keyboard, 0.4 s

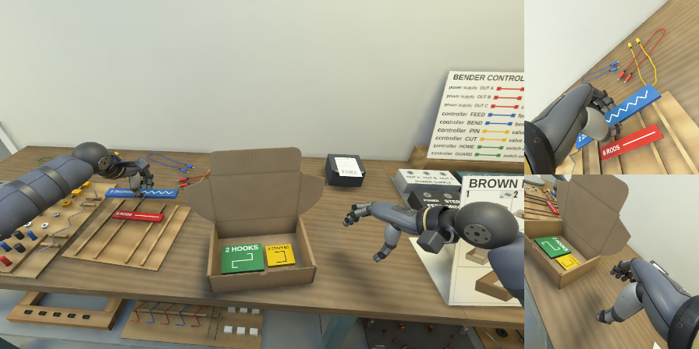R 232 449 346, -28 96 8, -46 -21 87, 80, tips 15 -1 124, 21 94 126, 4 94 125, -12 94 121, -28 94 107. L -363 490 553, 0 100 1, -6 1 -100, 27, tips 16 -25 124, 21 -68 125, 4 -68 124, -12 -67 122, -28 -66 109. Base. Camera 1456, 0 61 79, 100 0 0

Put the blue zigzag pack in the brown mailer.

L> d44 r20 s74 x15
